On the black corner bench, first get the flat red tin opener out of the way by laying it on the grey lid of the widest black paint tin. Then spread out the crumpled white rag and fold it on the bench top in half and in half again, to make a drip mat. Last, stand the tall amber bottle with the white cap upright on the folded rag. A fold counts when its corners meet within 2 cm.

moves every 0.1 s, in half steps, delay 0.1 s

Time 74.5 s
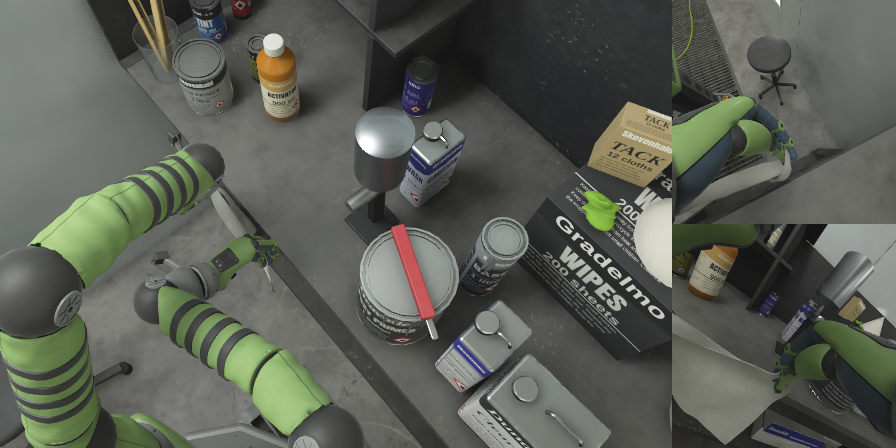C567 R466774347537590523568456558000t513535646i524546645m506546644e500710259 L434774385518584552574454549000t508457644i524459644m506445643e416661296

R497490495 L493498496496500499500
R485474492 L482498491487504495500e486500505
R469454490 L467498483476510490500e470500513
R455434489 L454500478465516485500e451502523
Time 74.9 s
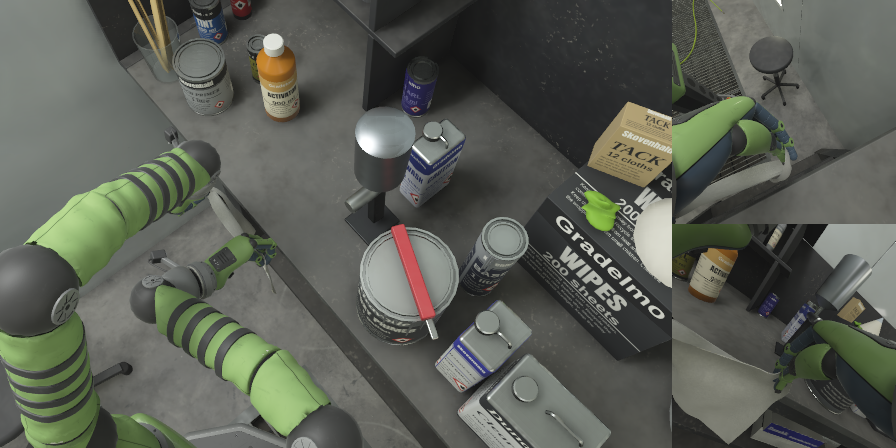C567 R465771347537590523568456558000t513535646i524545645m506546644e499709258 L432774384521586547574455550000t508457644i524459644m506445643e415661297

R445420488e447450482 L445502474457520481500e447508532
R443414488e441446479 L443502471453522480500
R443418488e438444476 L448500470455520481500t507491499i497508496
R453430488e447458481 L457500475461518482500t507494500i497507497m500502500e482516537
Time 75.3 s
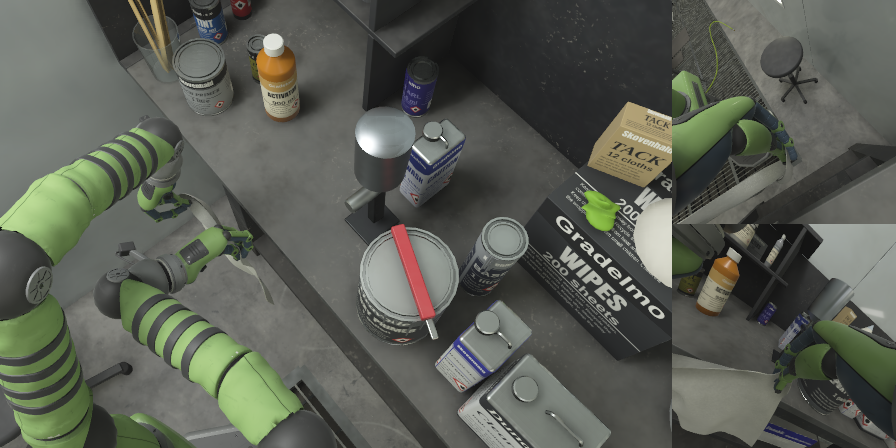C567 R455757345538590523568456558000t513535646i524545645m506546644e490701256 L423775378535592519575461553000t509457644i524459644m506445643e406662302

R465446491e461470484 L468502482472514487500t507492499m500503499
R483470494 L480500489485508492500t507490499i496508496
Rt503516498 L493498494t507489499i497509496
hold
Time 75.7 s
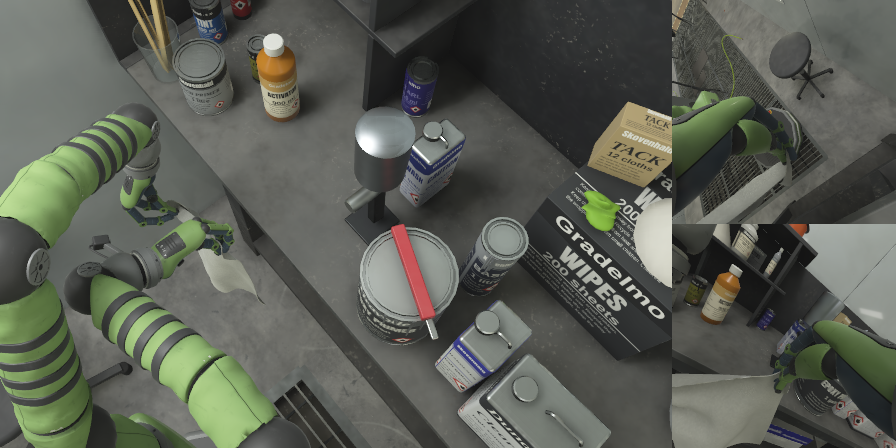C567 R449749344538590523568456559000t513535646i524546645m506546644e483695253 L418775375543590501576463553000t508457644i523459644m506445643e403664307

hold
hold
hold
R499496496
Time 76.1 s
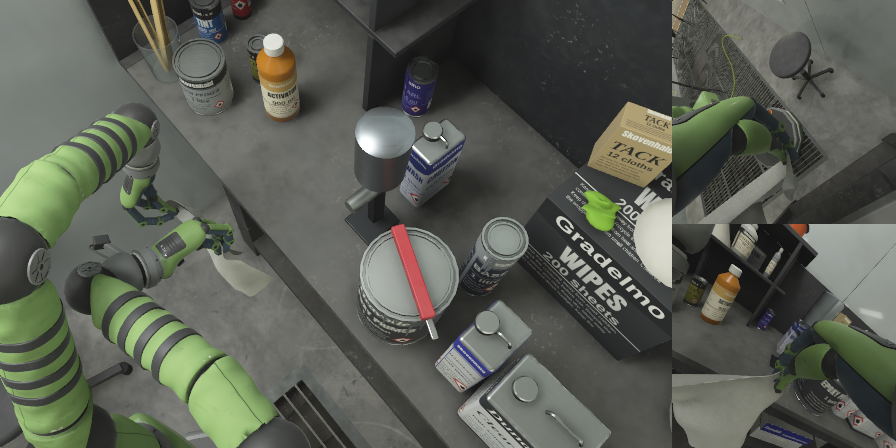C567 R449749344538590523568456559000t513535645i524546645m506546644e483695253 L418775375543590501576463553000t509457644i524460644m506445643e403664307

hold
hold
hold
hold
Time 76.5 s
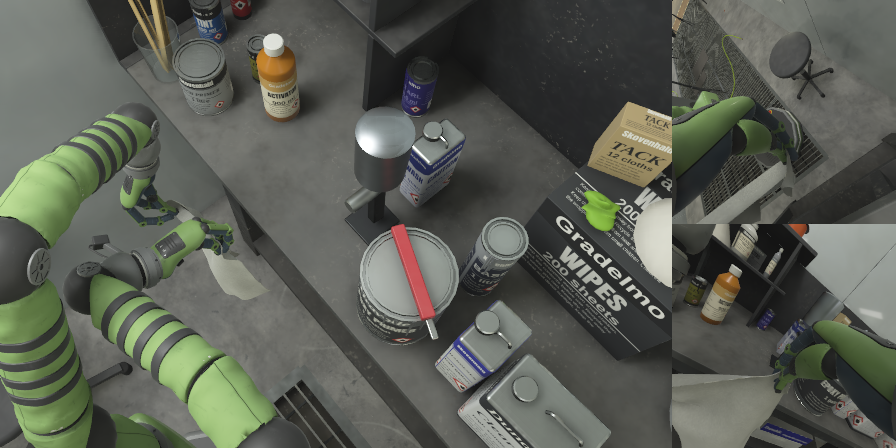C567 R449749344538590523568456558000t513535645i524546645m506546644e483695253 L418775375543590501576463553000t509457644i524460644m506445643e403664307

hold
hold
hold
hold
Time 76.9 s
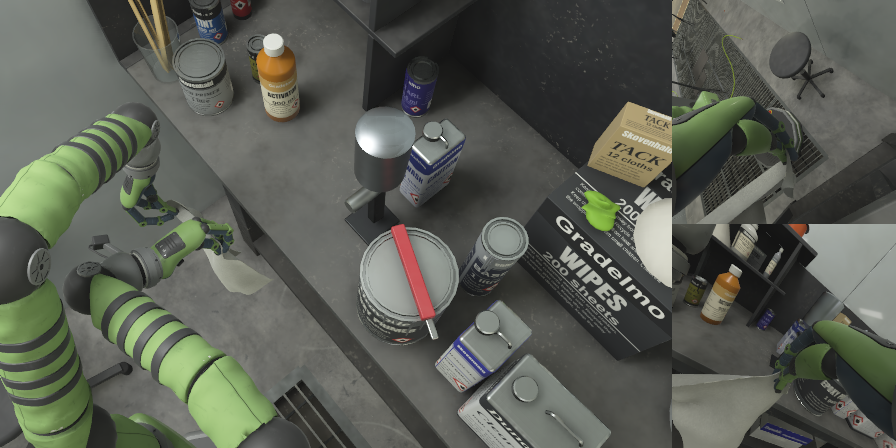C567 R449749344538590523568456558000t513535645i524546645m506546644e483695253 L418775375543590501576463553000t509457644i524460644m506445643e403664307

hold
hold
hold
hold
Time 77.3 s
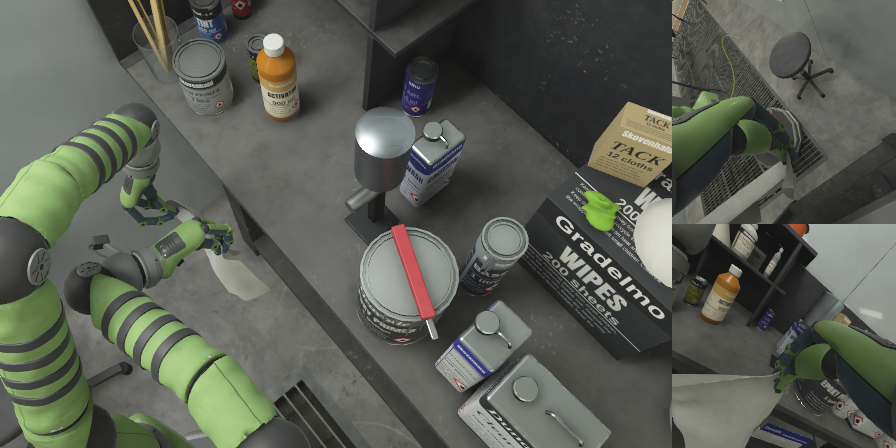C567 R449749344538590523568456558000t513535645i524546645m506546644e483695253 L418775375543590501576463553000t509457644i524460644m506445643e403664307

hold
hold
hold
hold
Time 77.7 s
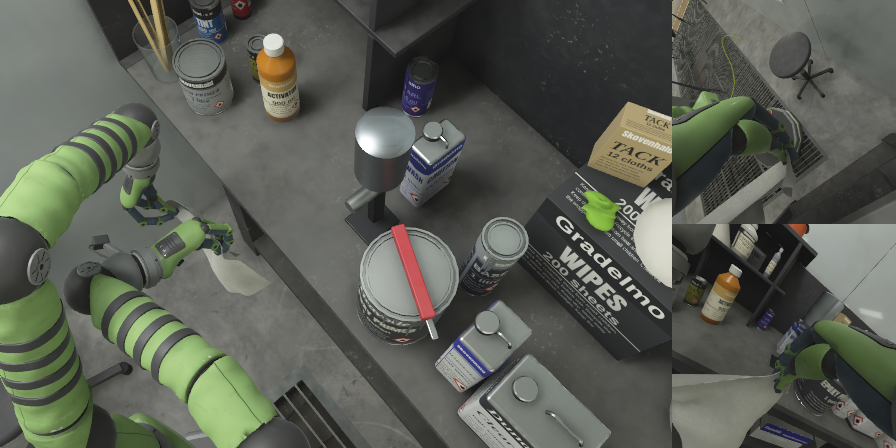C567 R449749344538590523568456558000t513535645i524546645m506546644e483695253 L418775375543590501576463553000t509457644i524460644m506445643e403664307

hold
hold
hold
hold
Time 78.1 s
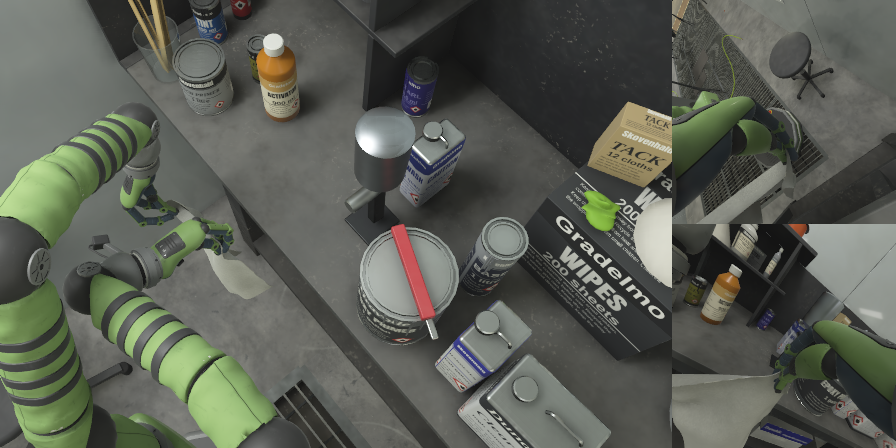C567 R449749344538590523568456558000t513535645i524546645m506546644e483695253 L418775375543590501576463553000t509457644i524460644m506445643e403664307

hold
hold
hold
hold
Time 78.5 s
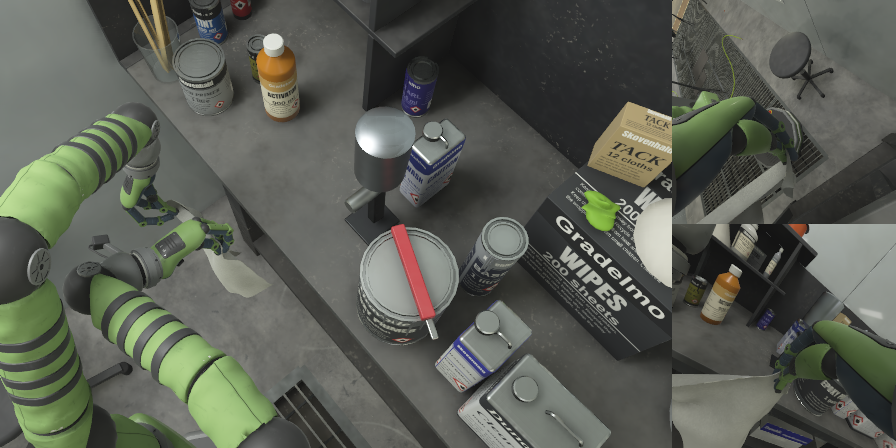C567 R449749344538590523568456558000t513535645i524546645m506546644e483695253 L418775375543590501576463553000t509457644i524460644m506445643e403664307

hold
hold
L499500496t507492499i497505496m500502499
L499498496t505505502i500493499m500496500
R501494494 L488488499504504499500t506522503i500479501m500489501
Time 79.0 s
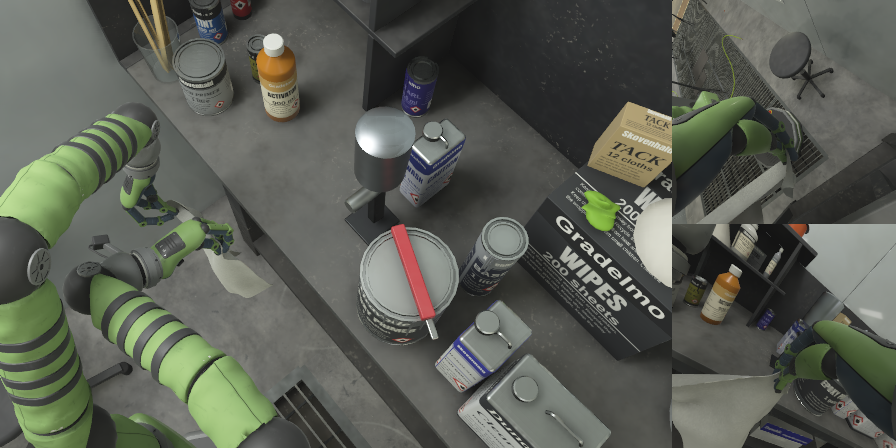C567 R449749344538590523568456558000t513535645i524546645m506546644e483695253 L418775375543590501576463553000t509457644i524460644m506445643e403664307

R501490494 L477476502507510496500t505529502i501478501m500489501
R501486494 L465470508515518491500t505527500i500477500m500491501
R501484494 L460472511522528485500i499488499m500496500
R501484494 L467484508532538481500t501504500i499495500
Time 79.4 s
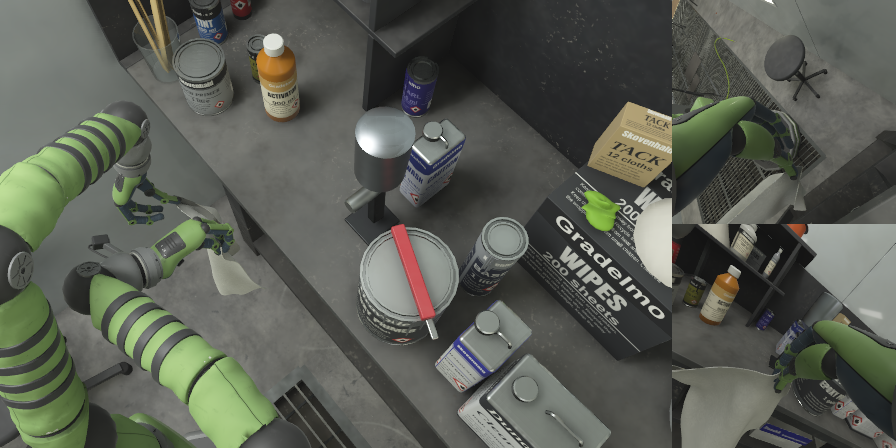C567 R449748344538590523568456558000t513535646i524545645m506546644e483694252 L415772376545589502578459547034t514484647i524436644m506433644e397662304

R501484496 L478496505539546477500t500499500i499500500
R501484496 L489504503541548475500
R503486497 L491508504542550473500
R503486497 L491510504542550473500
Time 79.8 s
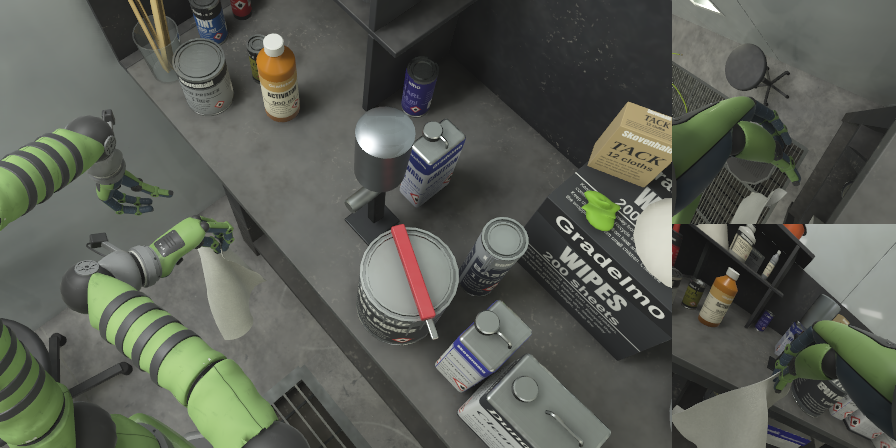C567 R450745344538590523568456558000t513535646i524545645m506546644e483693252 L411770378559580507579441514042t515488646i523431644m506432644e378661296

R502486499 L490514506542550473500
R500484498 L490514506541548475500e436518486
R500486498 L492514508541548475500e415534493
R503486497 L492514508542550473500
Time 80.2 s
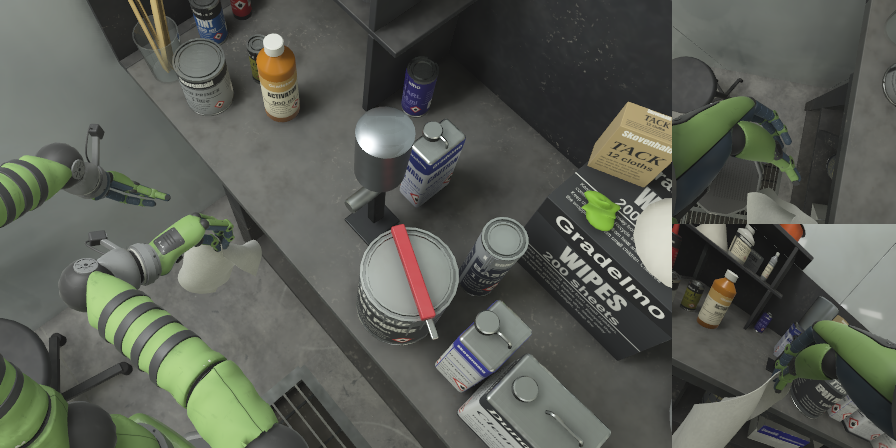C567 R450743344538590523568456559000t513535646i524545645m506546644e483692251 L410772380574567504565430472041t515487646i523431644m506432644e364664291

R503486497 L492518508542550473500
R502484499 L494520509542550473500e347612509
R500486498 L496520509542550473500e359624512
R502486499 L495518511542550473500e375634514
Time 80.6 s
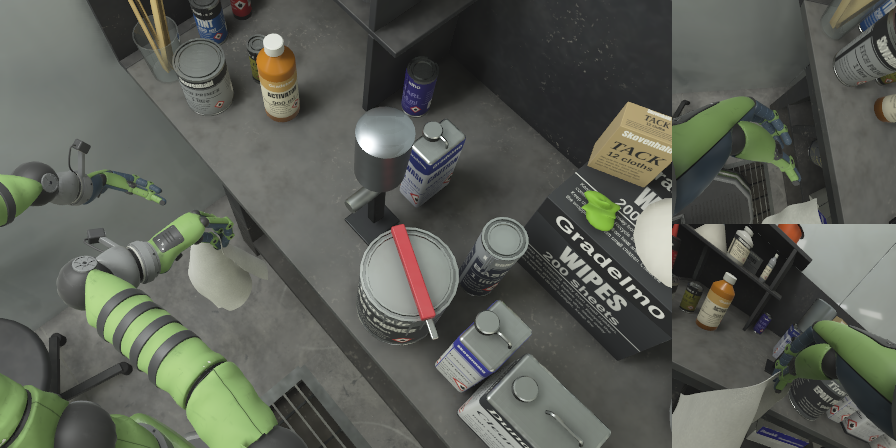C567 R450740344538590523568456559000t513535646i524545645m506546644e483692250 L409775381584553494538433436041t515487646i523431644m506432644e340678292

R503486497 L495518511541548475500e390642518
R503486497 L495518511541548475500e402656519
R501486496 L497516512542550473500e414672522
R502486499 L497516512542550473500e432686526
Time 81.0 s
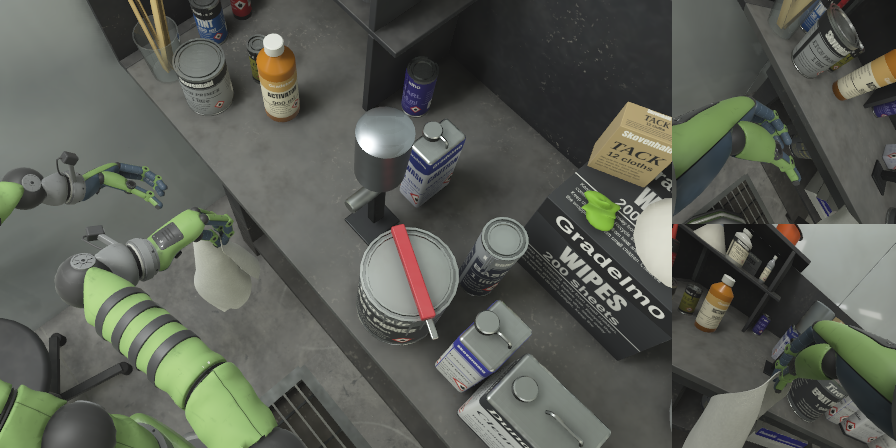C567 R451738344538590523568456558000t513535646i524545645m506546644e483691250 L409778383588542478503450413041t515487646i523431644m506432644e318704295

R502484499 L499514512542550473500
R503486497 L501514513542550473500
R503486497 L501514511539548475500
R502488499 L500512508534542478500e514616549
